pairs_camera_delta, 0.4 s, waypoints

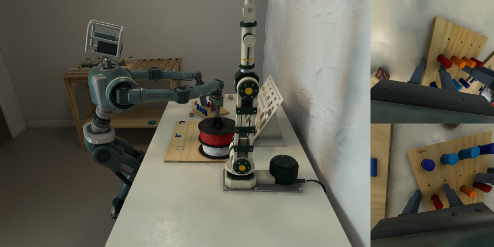R 195 -73 1869, -3 80 61, -40 -56 72, 57. L 135 -128 1990, 23 97 7, 34 -1 -94, 37. Base. Camera 786, -6 -90 -44

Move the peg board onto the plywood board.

R: position x=-8 y=-41 z=-10 rotation rx=+1.5 ry=-0.9 rz=+0.1 grip=-2 | L: position x=+0 y=-33 z=-28 rotation rx=-1.3 ry=+0.6 rz=-0.1 grip=-2 | base forward=+0 left=+0 turn_left=+0.0
